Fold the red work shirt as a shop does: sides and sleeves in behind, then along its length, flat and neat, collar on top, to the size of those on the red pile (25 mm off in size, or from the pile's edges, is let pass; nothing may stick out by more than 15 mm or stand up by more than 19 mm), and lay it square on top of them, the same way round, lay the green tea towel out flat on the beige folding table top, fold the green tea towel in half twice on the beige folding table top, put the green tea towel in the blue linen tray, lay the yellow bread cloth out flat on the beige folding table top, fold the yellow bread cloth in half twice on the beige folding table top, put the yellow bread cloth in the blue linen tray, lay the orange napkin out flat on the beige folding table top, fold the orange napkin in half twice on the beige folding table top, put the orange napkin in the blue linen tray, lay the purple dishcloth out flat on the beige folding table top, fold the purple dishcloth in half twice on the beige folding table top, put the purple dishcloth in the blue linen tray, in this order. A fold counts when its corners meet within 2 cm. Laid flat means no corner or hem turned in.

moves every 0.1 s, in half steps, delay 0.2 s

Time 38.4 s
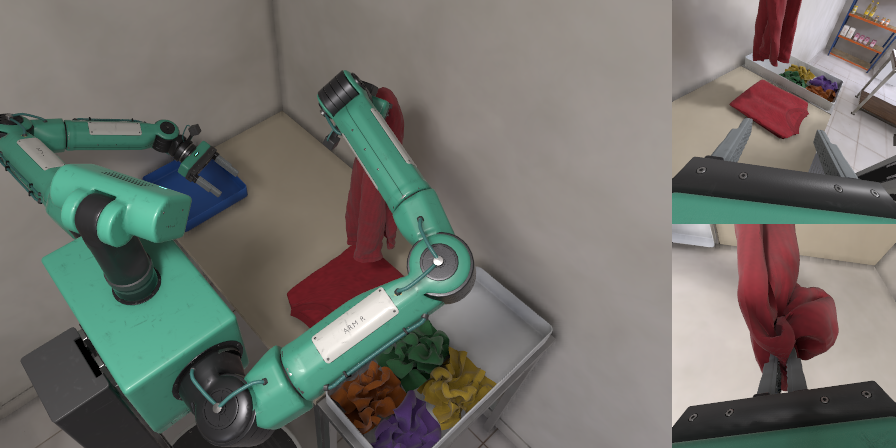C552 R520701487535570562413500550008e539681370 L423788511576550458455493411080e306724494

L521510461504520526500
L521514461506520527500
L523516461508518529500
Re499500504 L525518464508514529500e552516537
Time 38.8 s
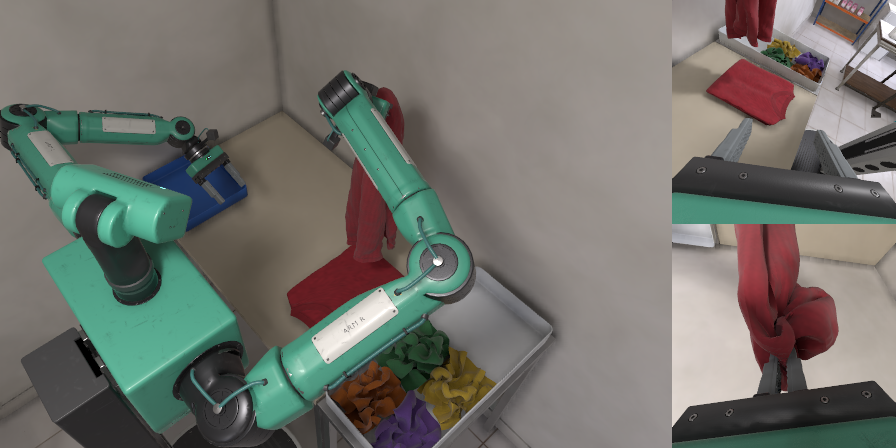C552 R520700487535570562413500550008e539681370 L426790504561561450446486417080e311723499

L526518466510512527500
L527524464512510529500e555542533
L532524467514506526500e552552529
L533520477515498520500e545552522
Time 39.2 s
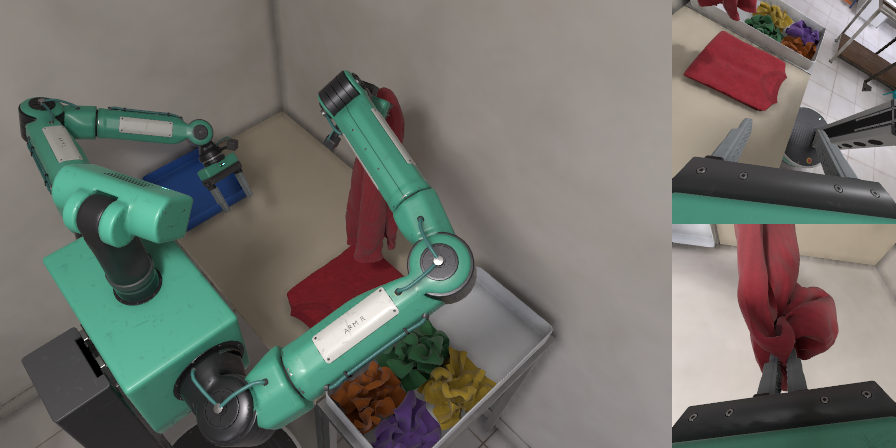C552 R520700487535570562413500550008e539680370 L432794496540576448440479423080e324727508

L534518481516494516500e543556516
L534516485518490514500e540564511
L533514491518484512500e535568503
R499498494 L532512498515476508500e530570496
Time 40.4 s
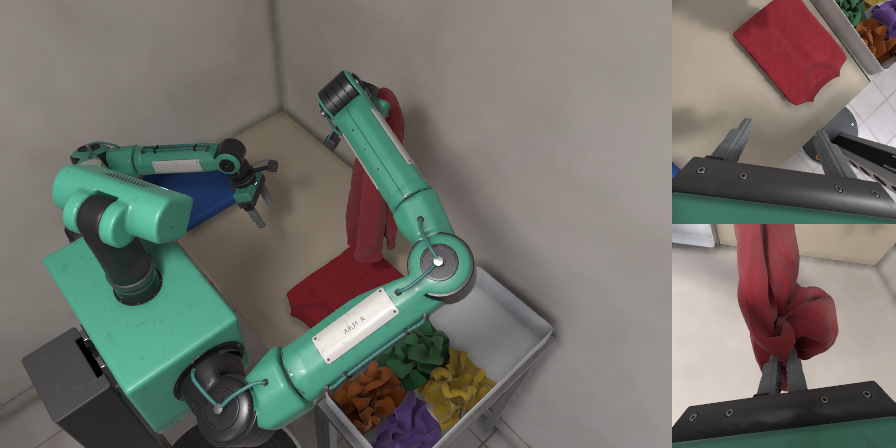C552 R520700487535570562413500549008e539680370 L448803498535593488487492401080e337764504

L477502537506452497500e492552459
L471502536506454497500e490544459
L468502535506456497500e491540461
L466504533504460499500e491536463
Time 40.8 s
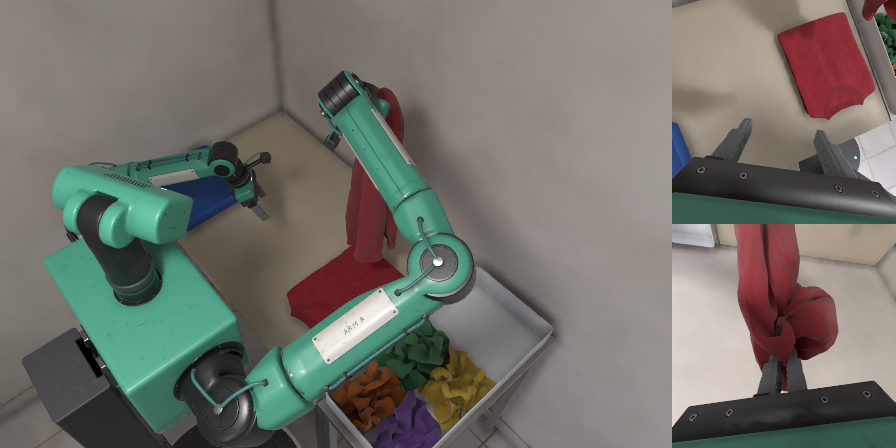C552 R520700487535570562413500549008e539680370 L445804506538592505521497402080e334776496

L466502529504464499500e491530467
L467502525504468499500e490522473
L468502520504472499500e493520477
L474500516502478500500
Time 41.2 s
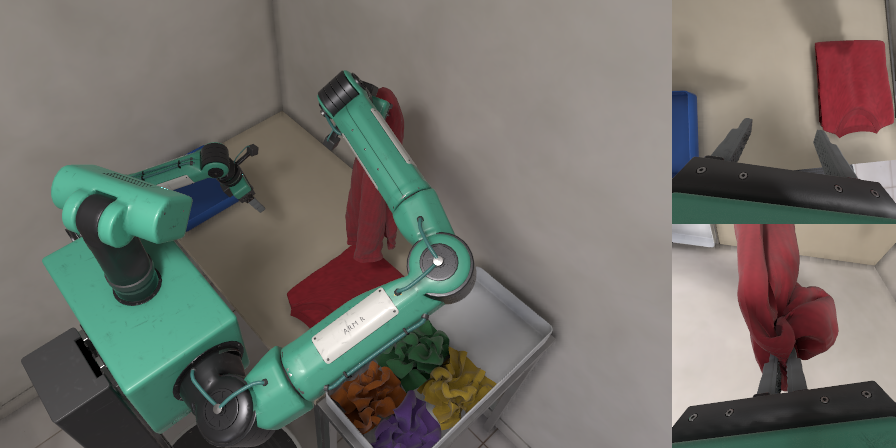C552 R520700487535570562413500549008e539680370 L438805514536591520552499414080e330784486

L481500509502484500500
L488498504502490500500e501508492
L494498499
hold
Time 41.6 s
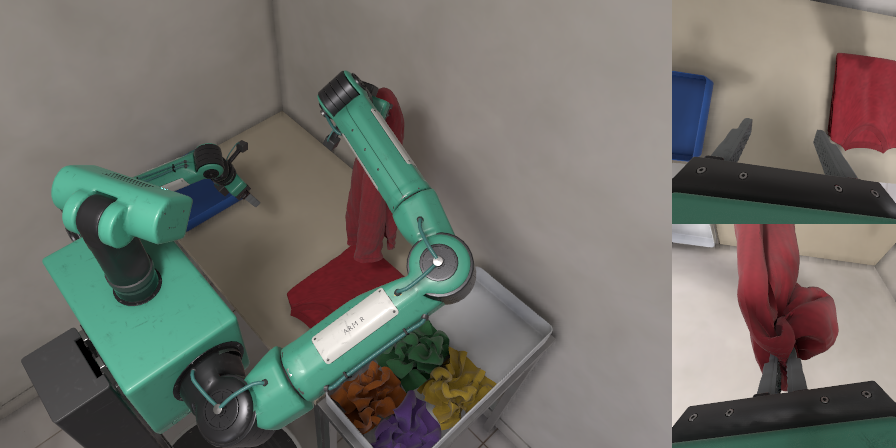C552 R520700487535570562413500550008e539680370 L433806518533591526563500422080e329785484

hold
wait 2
B500501501
B501508505
B503520511
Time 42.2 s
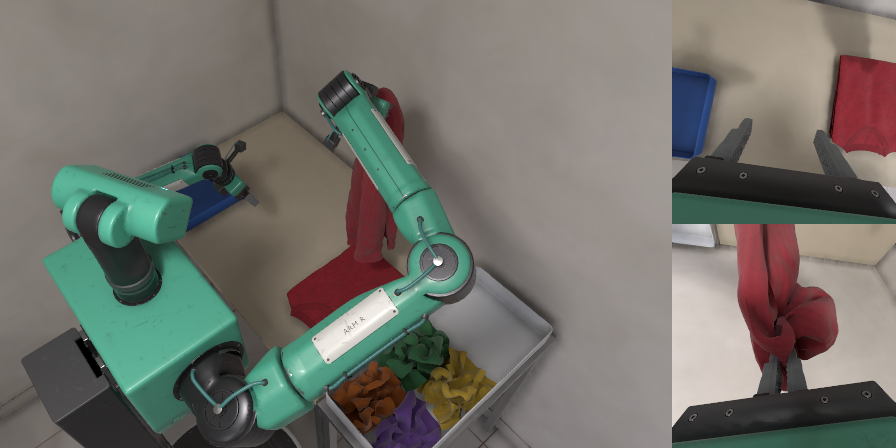C552 R520700487535570562413500550008e539680370 L432806518532591527564500424080e328786483

L496500503 B505534518
B506544523
B506553528
B507558531
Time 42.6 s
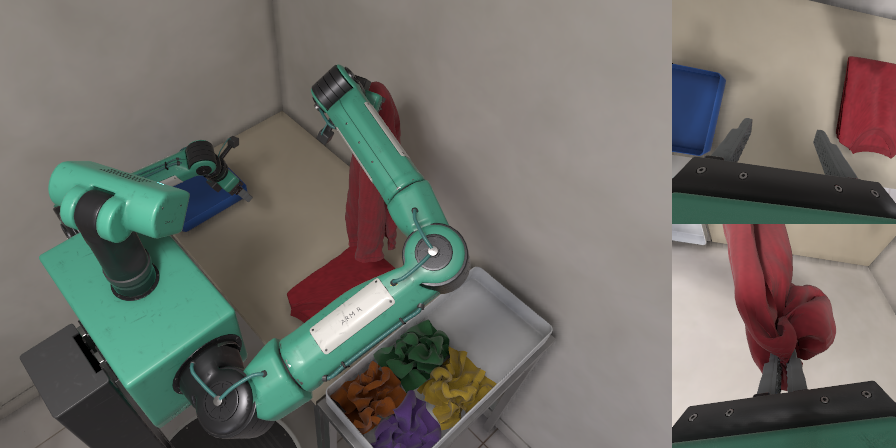C552 R511700498532570563411499546008e532680388 L422805526531591529567501426080e316786490

B507560533
B507559532
B506554530
B506547526
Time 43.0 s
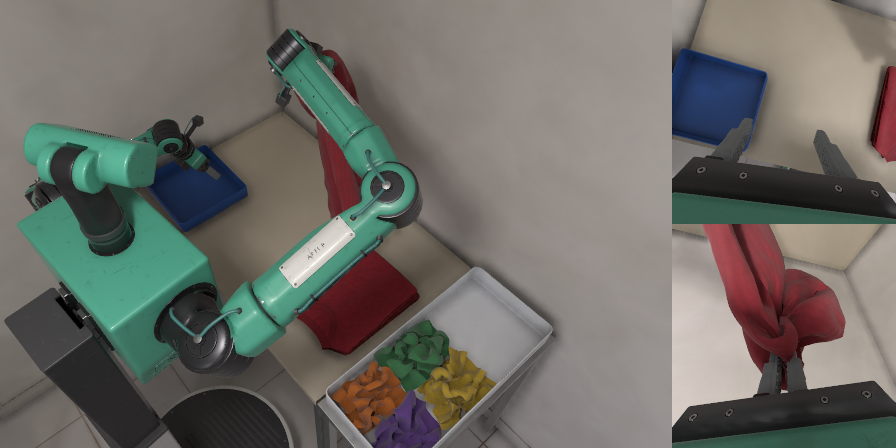C552 R486701526528570565408500539008e519680412 L396806547529591531573500432080e297786499

B505538521
B504526514
B501512507
hold
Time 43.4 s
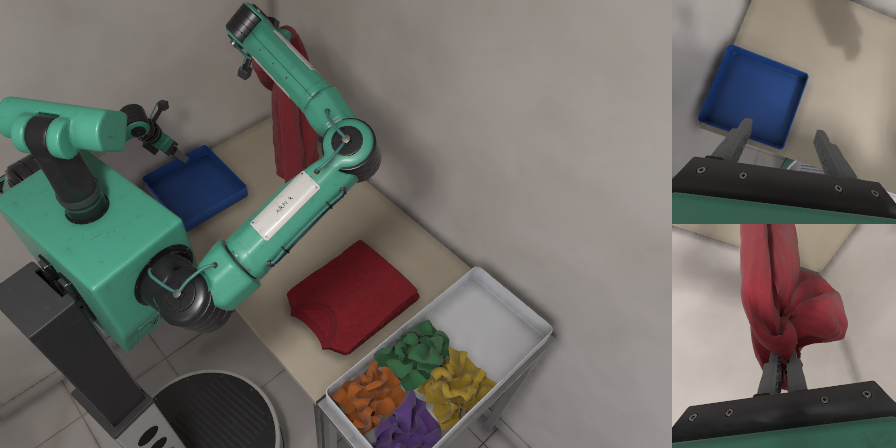C552 R460701550523570567405500531008e503680439 L368806563526591533578500438080e274786508

hold
hold
hold
hold
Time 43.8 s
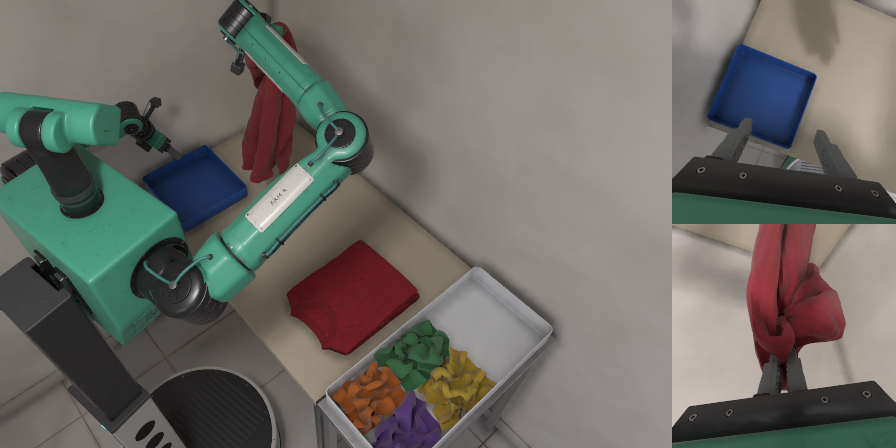C552 R460700550522570568405500531008e502680440 L367805563526591533579500438080e273786508

hold
hold
hold
hold
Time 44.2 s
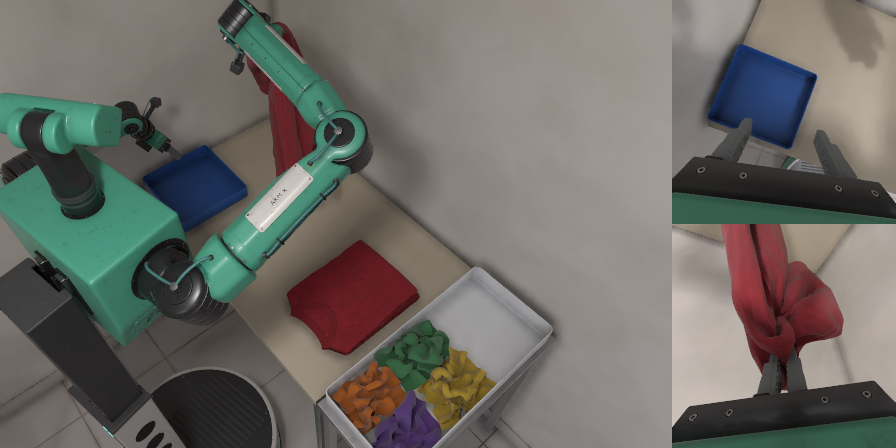C552 R458701552522570567405500531008e501680441 L366806564526591533579500438080e272786508

hold
hold
R498506498e499510504 L498506498e502508502
R499516496e498520502 L498516498e503518504
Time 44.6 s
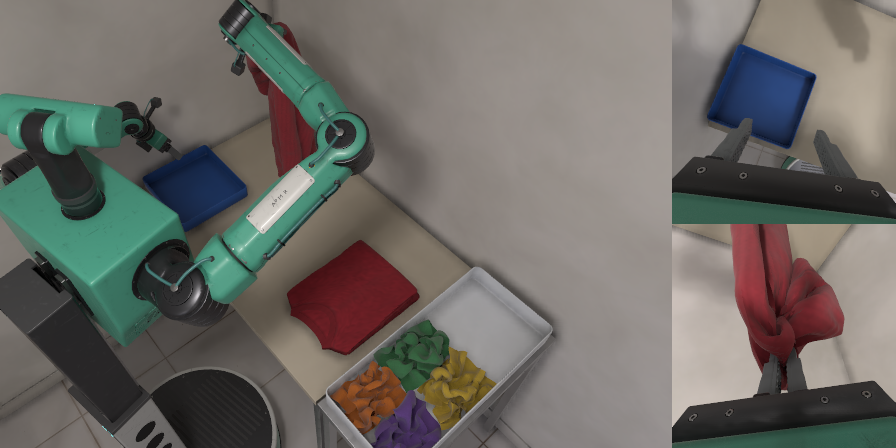C552 R459700551522570568405500531008e502680440 L367805563526591533579500438080e273786508

R501528494e498532502 L499528496e505532503
R501536494e498542502 L501536496e505540503
R501546496e501548504 L501546496e504546499
R501552496e501550504 L502552498e502548498
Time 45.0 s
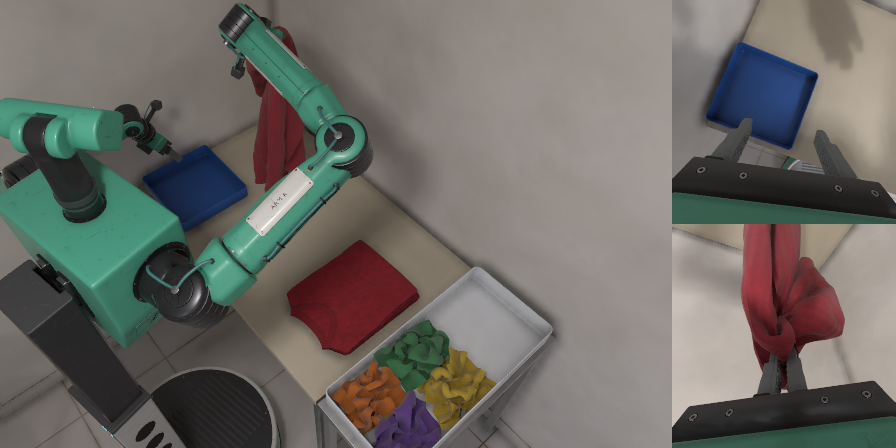C552 R459705551522570568405500531008e502686440 L366810564526591533579500438080e272792508

R499546496e501548504 L500548498e502546500
R499542494e499548504 L499542496e502544502
R499538494e498544502 L499538496e503544504
R501540494e498546502 L499540496e505546503
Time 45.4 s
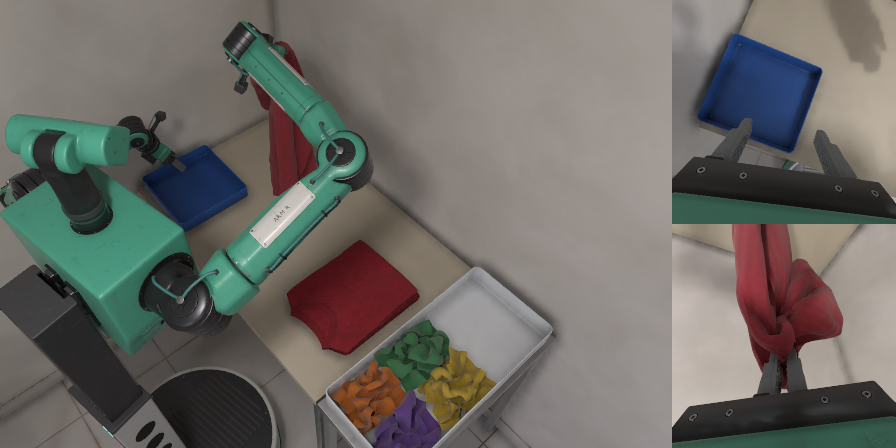C552 R459715551522570568405500531008e502694441 L367820564526591533579500438080e272799507

R501540496e499546504 L500542498e505546503
R501542496e499546504 L502542498e505544503
R499542496e499546504 L502542498e502544502
R499540496e499546504 L499540496e502544502
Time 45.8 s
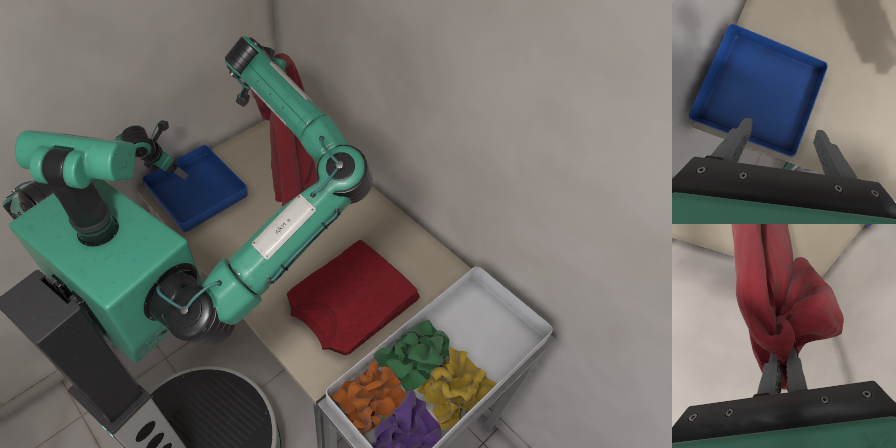C552 R459725551522570568405500531008e502705440 L367830564526591533579500438080e272810507

R499538496e499546504 L499540496e502544502
R499536496e498544502 L499538496e503542504
R499540496e498544502 L500540498e503544504
R501542496e498546502 L500540498e503546504
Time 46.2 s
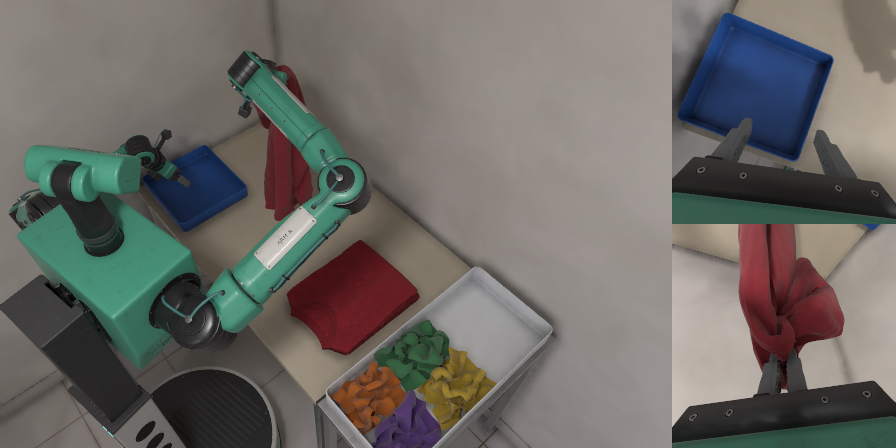C552 R459733551522570568405500531008e502712441 L367838564526591533579500438080e272817507

R501542496e498548502 L502542498e505546503
R501536494e498546502 L501538496e505544503
R499528494e496540503 L499528496e503540506
R499516496 L499514496
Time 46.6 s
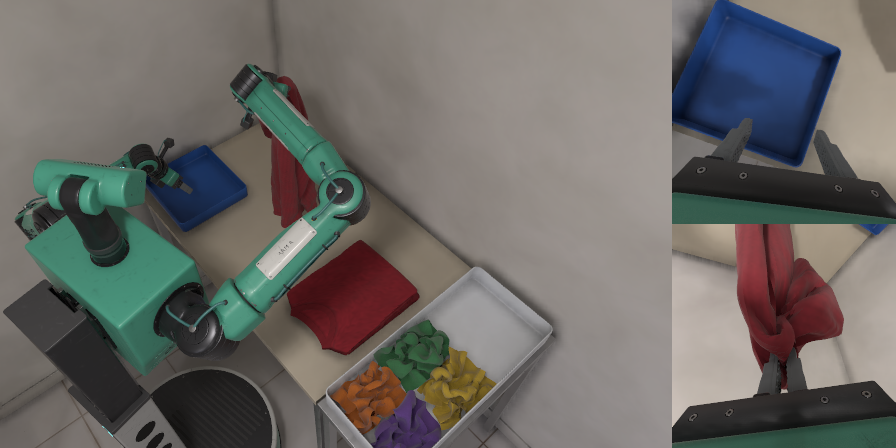C552 R459743551522570568405500531008e502724441 L367849564526591533579500438080e273829507

hold
hold
hold
L500500498
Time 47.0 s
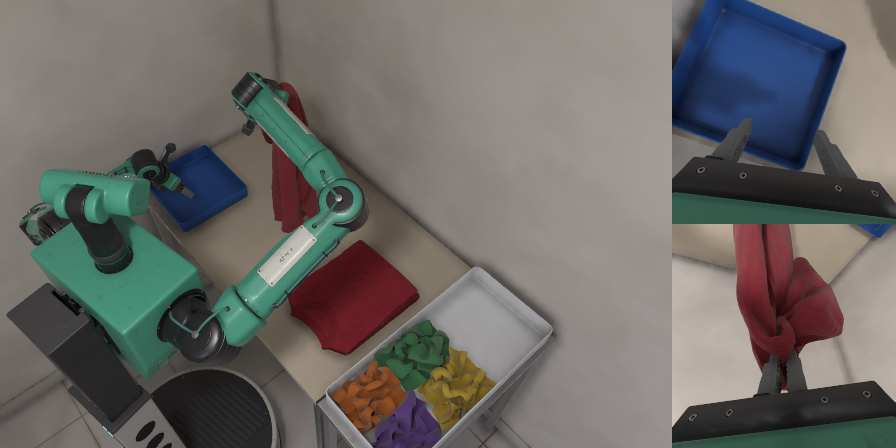C552 R459746551522570568405500531008e502726441 L367851564526591533579500438080e273831508

L500500498
hold
hold
hold
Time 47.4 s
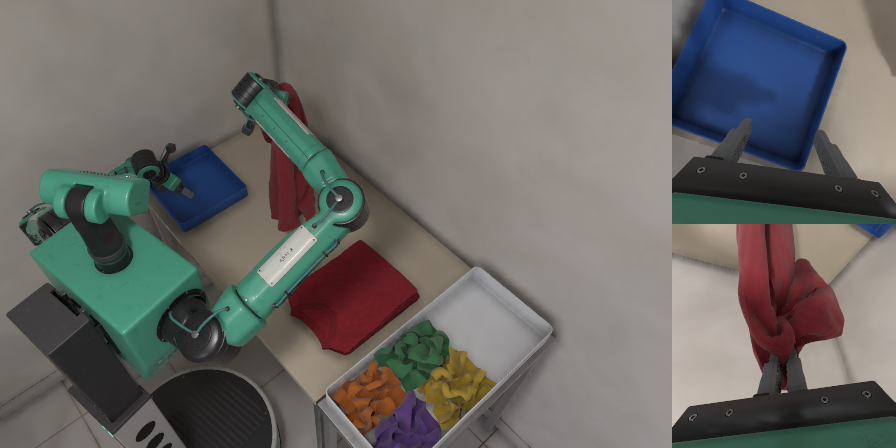C552 R459747551522570568405500531008e502726441 L367852564526591533579500438080e272831508

hold
hold
hold
hold
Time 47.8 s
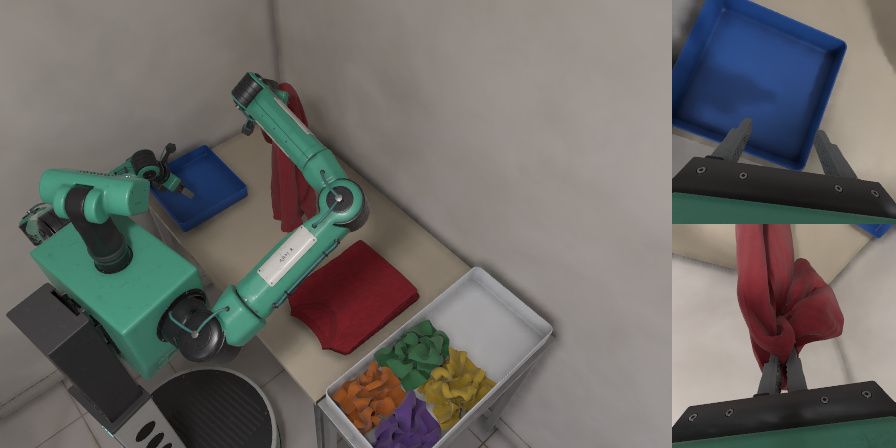C552 R459747551522570568405500531008e502726441 L367852564526591533579500438080e272831508

hold
hold
hold
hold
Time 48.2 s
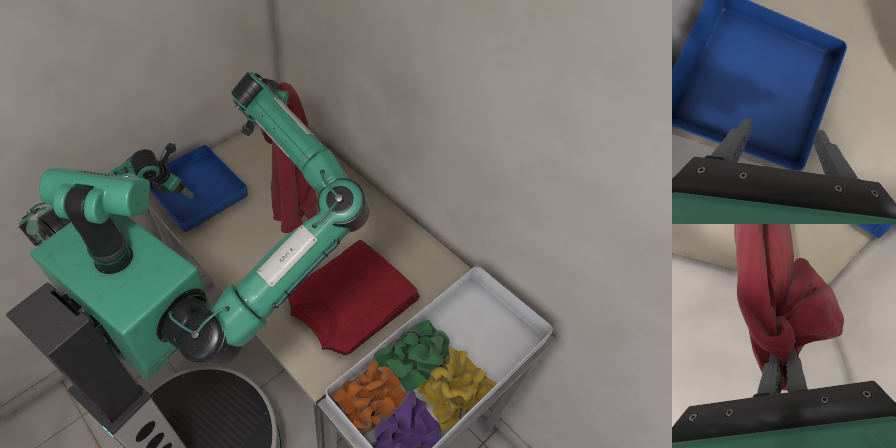C552 R459747551522570568405500531008e502726441 L367852564526591533579500438080e272831508

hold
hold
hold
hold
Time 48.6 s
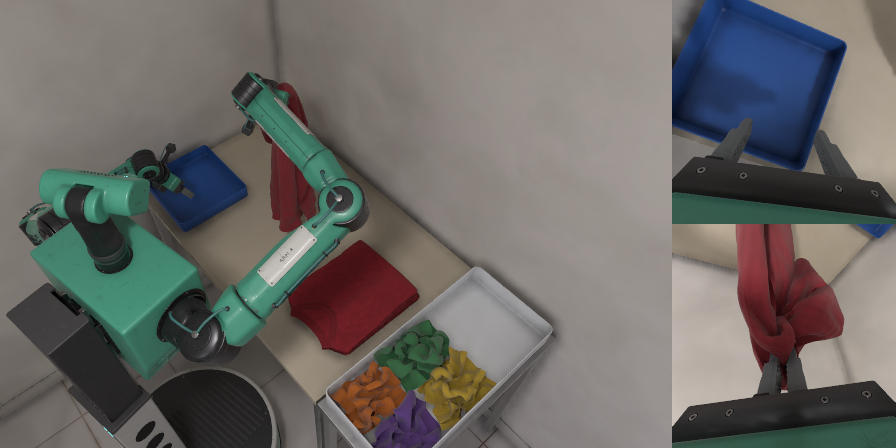C552 R459747551522570568405500531008e502726441 L367852564526591533579500438080e272831508

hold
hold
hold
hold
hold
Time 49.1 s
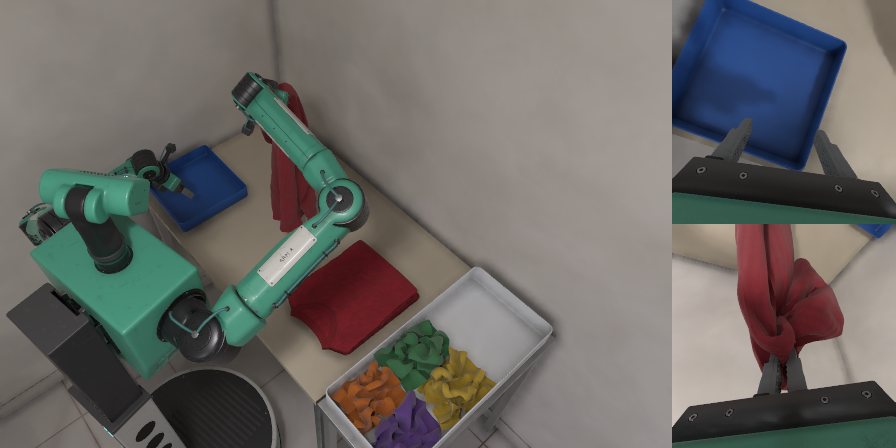C552 R459747551522570568405500531008e502726441 L367852564526591533579500438080e272831508

R508498501502500500500
R517500510
R534506524506502497500
R547510534508502497500
R561512546510502497500
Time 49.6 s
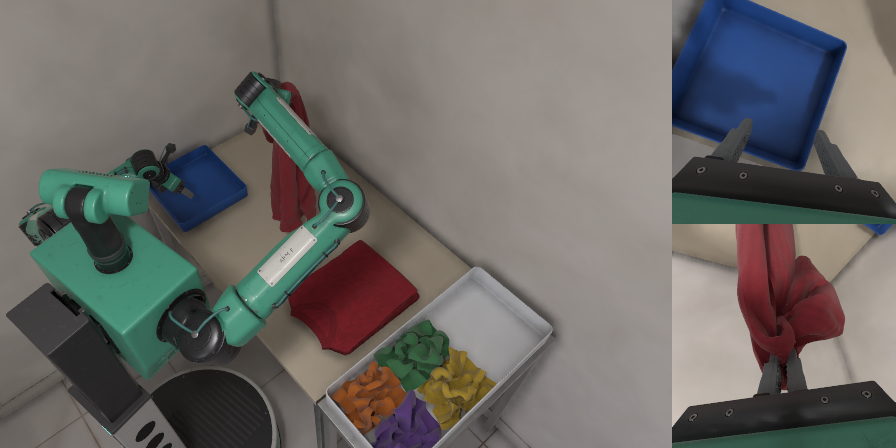C552 R463747554523569569405500531008e502728441 L367852564526591533579500438080e272831508

R570512551512504496500
R570514555512504496500
R570514555512502496500
R570512555511502494500
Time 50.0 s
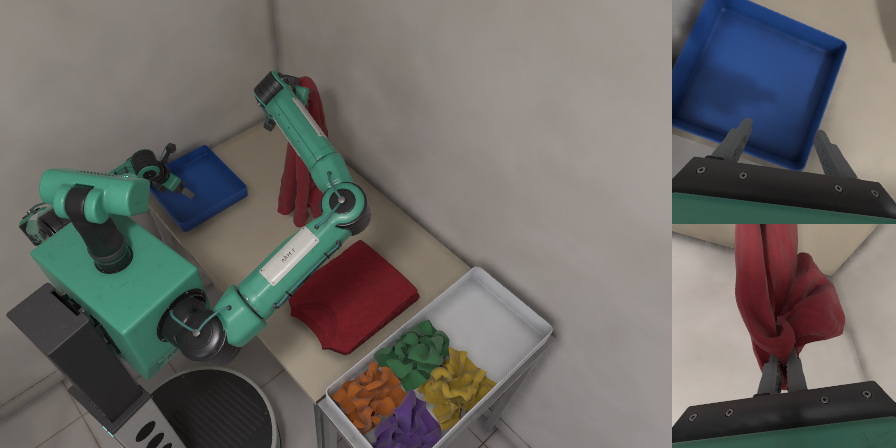C552 R474750564526564572406500534008e503731443 L367852564526591533579500438080e272831508

R572512553511504494500
R565516550512504496500
R556524543512504496500
R541536531510502497500
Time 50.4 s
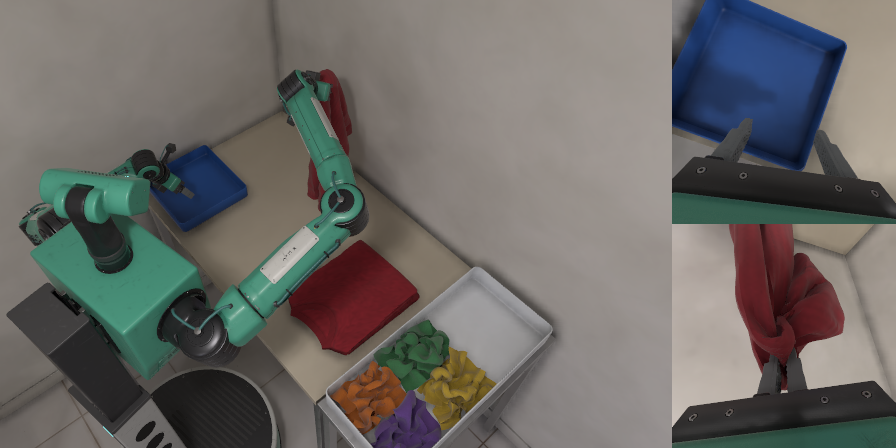C552 R491754578530558576407500536008e502739447 L367852564526591533579500438080e272831508

R527548519504502497500
R508560503500502500500
R492568487496504503500
R478572475492504503500
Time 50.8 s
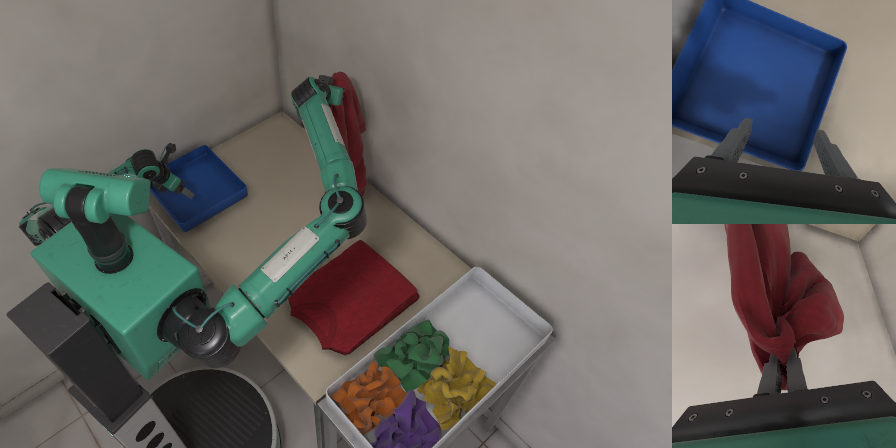C552 R497763583532555577407501538008e502743450 L367852564526591533579500438080e272831508

R469576466491502505500
R460572461491502505500
R454570456491502505500
R451566452490502503500
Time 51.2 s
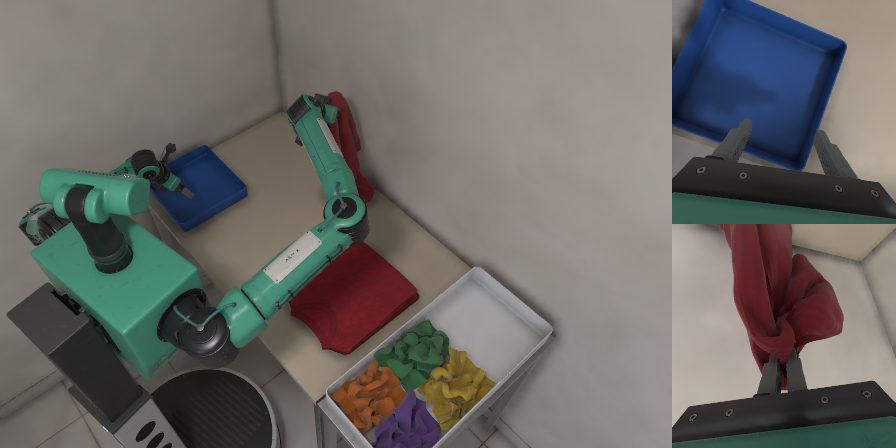C552 R492779578532560574408500540008e504749449 L367852564526591533579500438080e272831508

R453566452490504503500
R451568452489504506500
R453566452489502506500
R453566452489502506500
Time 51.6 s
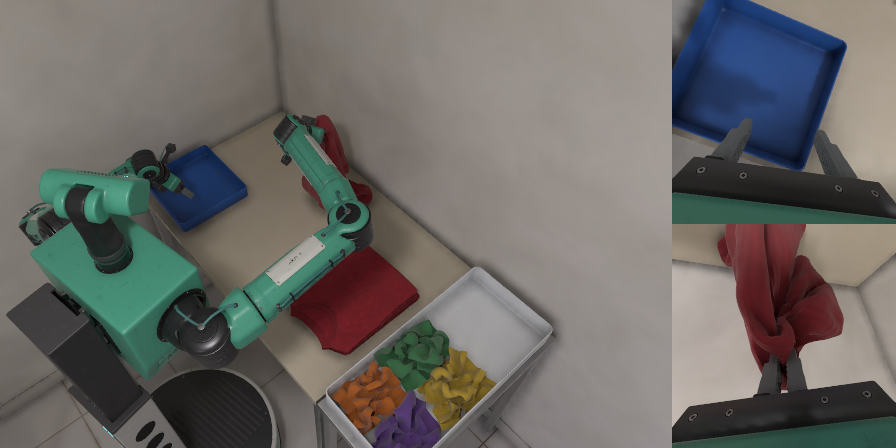C552 R481795568531567568409500542008e506754448 L367852564526591533579500438080e272831508

R453566452489502506500
R451566450489502506500
R453564452491504505500
R453566452491504505500
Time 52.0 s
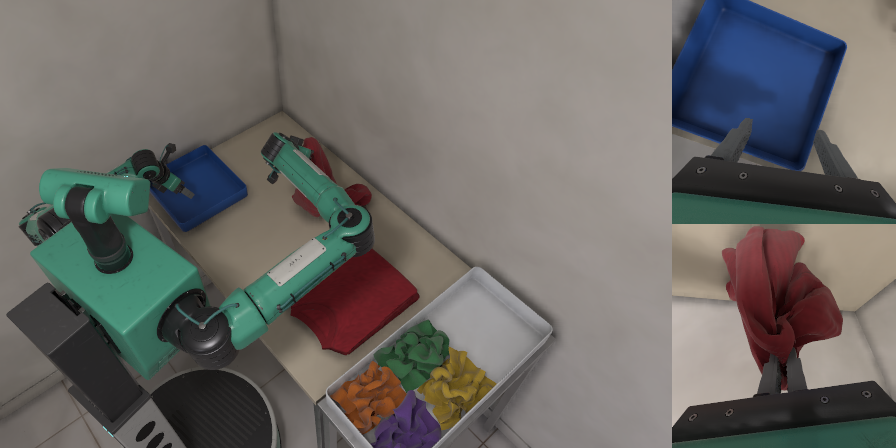C552 R471809558530573562410500543008e507759448 L367852564526591533579500438080e272831508

R453566452489502506500
R453566452489502506500
R453564452490502503500
R449564452489502506500
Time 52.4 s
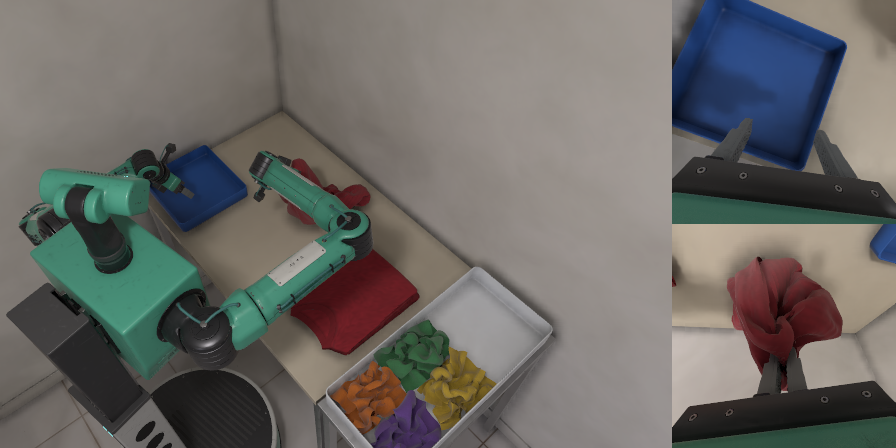C552 R461824549528578555411500545008e506765449 L367852564526591533579500438080e272831508

R449562452489504506500
R449562450489502506500
R449562448489502506500
R451560448487502508500
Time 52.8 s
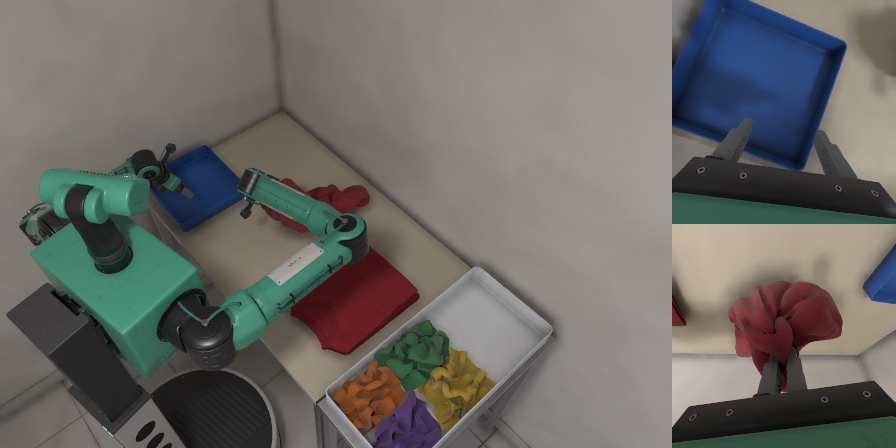C552 R451836541527583549412500547008e504770451 L367852564526591533579500438080e272831508

R449560448487502508500
R449560448489502508500
R449558448489502506500
R449558448487502506500
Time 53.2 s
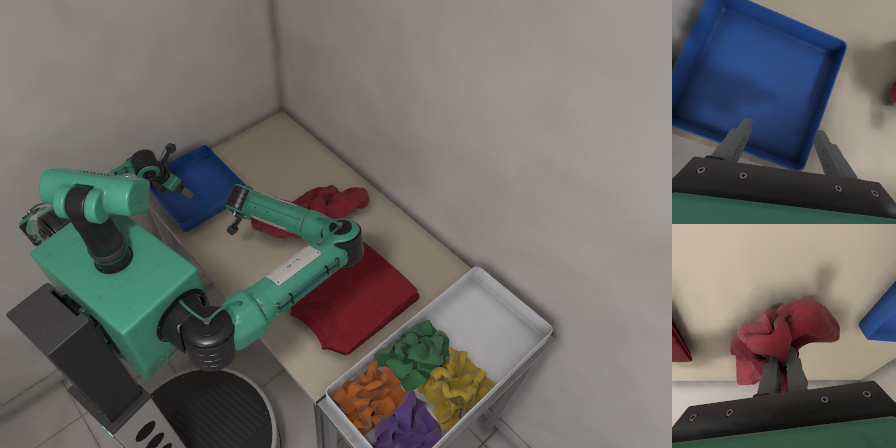C552 R441849530523588542412500548008e501777453 L367852564526591533579500438080e272831508

R449558448487502508500
R455554454489502508500
R462544461493502505500
R474532469494500503500
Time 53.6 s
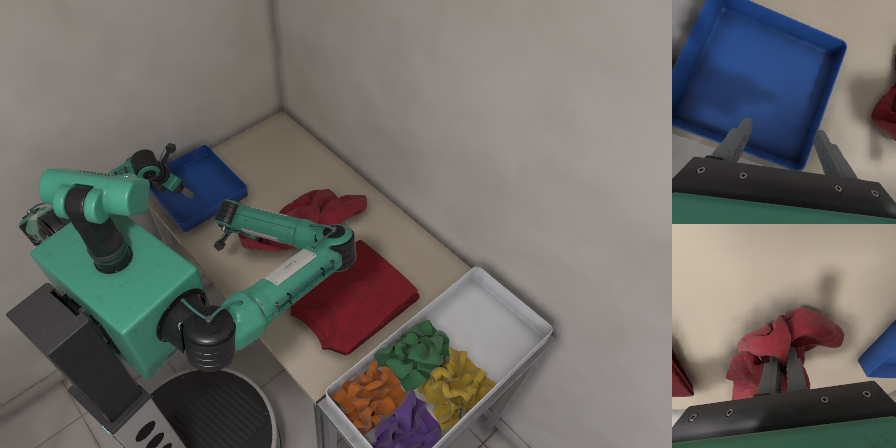C552 R429863519519593533413500550008e496788456 L367852564526591533579500438080e273831508

R483520480496500503500
R492508489
hold
hold
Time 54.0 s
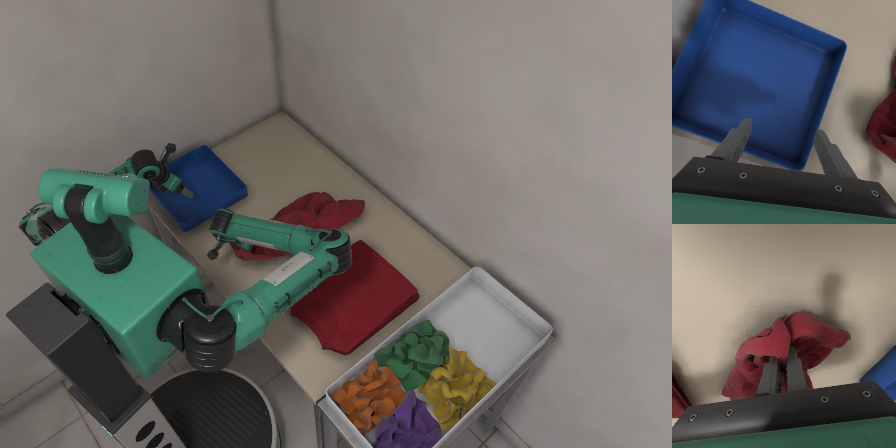C552 R425868515517594530413500550008e494791456 L367852564526591533579500438080e273831508

hold
R500498498500500500540
R500498498500500500540
R500498498500500500540
R500498498500500500527
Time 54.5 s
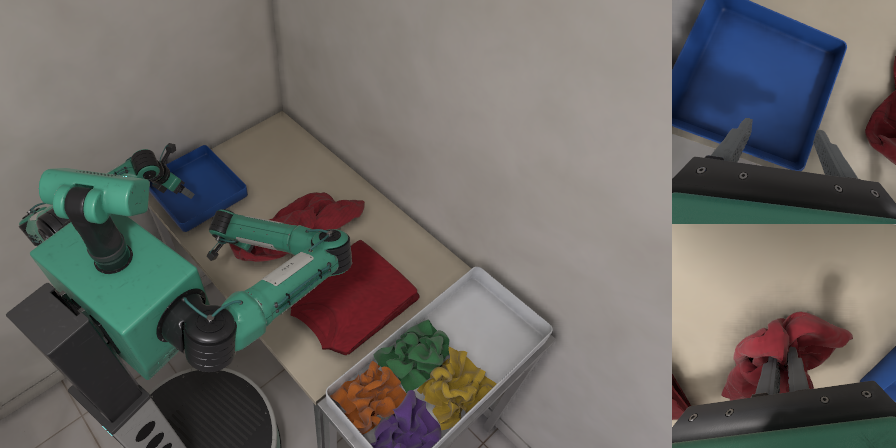C552 R425868515517594530413500550021e494791456 L367852564526591533579500438080e273831508

hold
hold
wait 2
R499488494
R497476490
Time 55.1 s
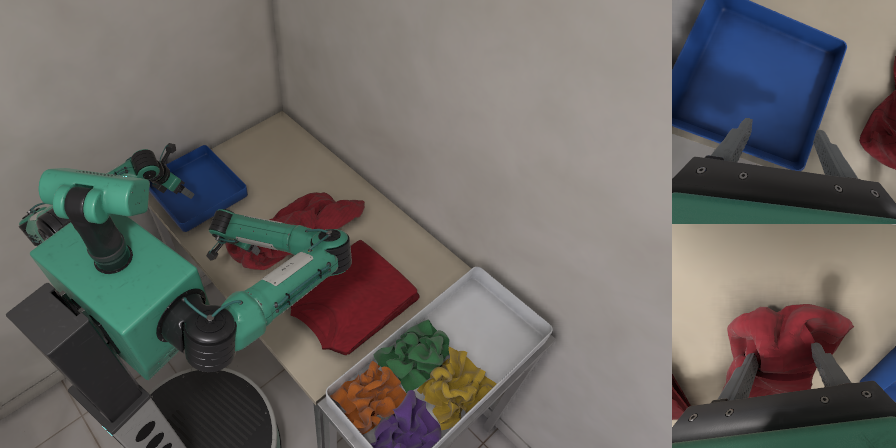C552 R425868515517594530413500550069e494791456 L367852564526591533579500438080e273831508

R492458485
R489442477
R493426465e514470496
R500418454
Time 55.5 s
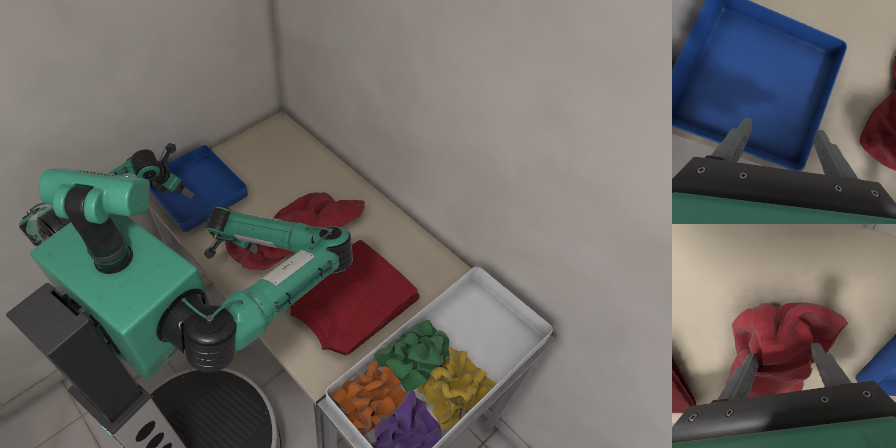C552 R423862513517594530413500550069e495789457 L367852564526591533579500438080e273831508

R507422445
R512428440
R519432433
R525438428
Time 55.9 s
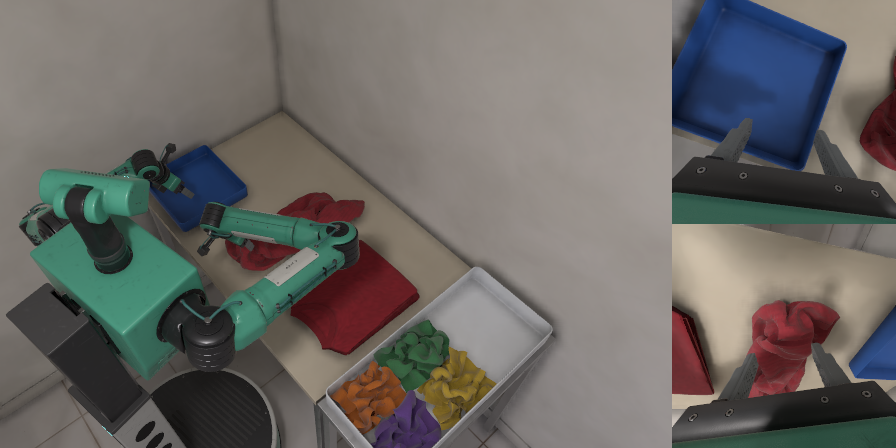C552 R424846504517594530413500550069e499782455 L367852564526591533579500438080e273832508

R530440423
R532440423
R532440423
R534442423
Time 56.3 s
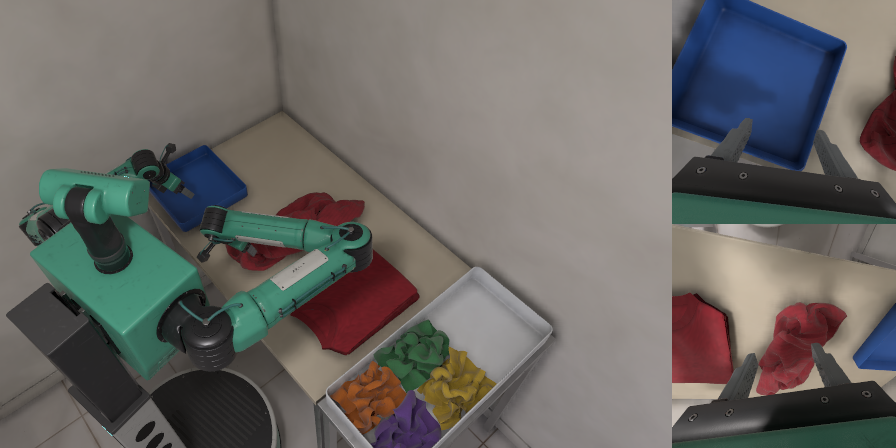C552 R430831487517594530413500549069e509772445 L367852564526591533579500438080e273832508

R529448429
R524456440
R516470455
R510480472
